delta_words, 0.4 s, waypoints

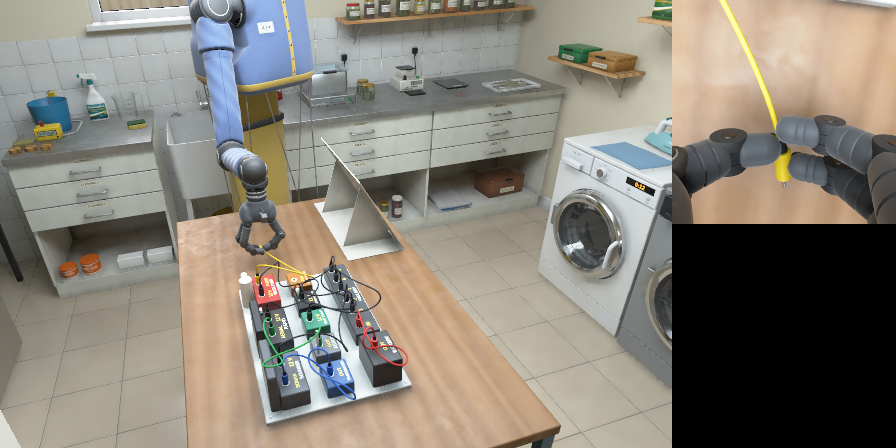R -258 821 1280, -1 99 -10, -94 -4 -33, 0, tips 0 -14 158, 15 4 160, -15 14 160. Base. Camera 871, -2 50 87, 100 3 0

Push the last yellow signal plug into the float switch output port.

R right 60 up 81 away 6 tipnear 16 cw 4 tipright 5t500513493i500490494m500487493 B500500500
